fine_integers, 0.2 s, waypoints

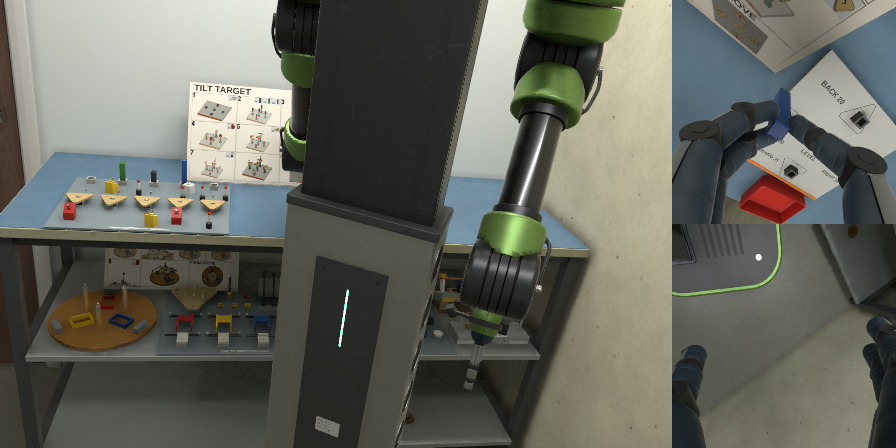R 129 -220 758, 20 0 -98, 98 0 20, 126, tips 0 -75 146, 12 74 147, -12 74 147. L 634 345 1012, 2 -5 -100, 91 -41 4, 6, tips 0 11 145, 12 -13 146, -12 -11 146. Base. Camera -948 -214 1509, 86 28 -42, 36 -93 12
12915,-22039,75791,21088,21158,2178,12610,0,-7487,14558,1151,7370,14671,-1152,7370,14671,63390,34481,101155,25896,16766,-185,562,0,1115,14502,1152,-1255,14644,-1151,-1058,14580,0,0,0

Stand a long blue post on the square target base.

12903,-22032,75795,21097,21165,2180,12610,0,-7483,14560,1152,7360,14675,-1151,7360,14675,67035,29030,100259,27152,14936,-125,0,0,369,14205,1152,-328,14261,-1151,-818,14491,-17,-2,0
